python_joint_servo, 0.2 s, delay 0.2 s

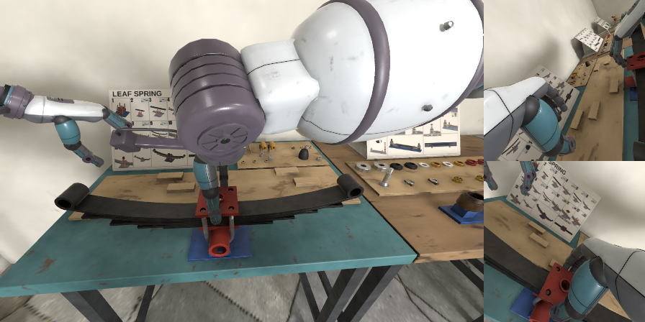R joints 149 32 -94 133 74 -90 101, 573 26 129, 0 -1 -100, 100 1 0, 78, tips 21 7 153, 29 105 154, 6 105 154. L joints -24 105 70 110 116 -46 -20, 719 298 169, 17 -20 -97, -63 73 -26, 57, tips 21 -19 153, 30 -97 155, 6 -96 155. Torso joints 275. Base. Head -4 31. Camera 270 -6 397, 85 -6 -52, -7 -100 0
right.servo_j([2.609, 0.553, -1.648, 2.316, 1.284, -1.567, 1.760])
right.gripper.move(0.078)
right.move_thumb(0.021, 0.007, 0.153)
right.move_index(0.029, 0.105, 0.154)
right.move_middle(0.006, 0.105, 0.154)
left.servo_j([-0.411, 1.841, 1.224, 1.927, 2.029, -0.798, -0.348])
left.gripper.move(0.057)
left.move_thumb(0.021, -0.019, 0.153)
left.move_index(0.030, -0.097, 0.155)
left.move_middle(0.006, -0.096, 0.155)
torso.move(0.275)
base.move(0.000, 0.000, 0.000)
head.move(-0.070, 0.542)

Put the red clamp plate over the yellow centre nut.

right.servo_j([2.603, 0.552, -1.650, 2.322, 1.277, -1.568, 1.767])
right.gripper.move(0.063)
right.move_thumb(0.023, 0.040, 0.150)
right.move_index(0.028, 0.082, 0.152)
right.move_middle(0.007, 0.095, 0.153)
left.servo_j([-0.410, 1.840, 1.225, 1.929, 2.028, -0.799, -0.348])
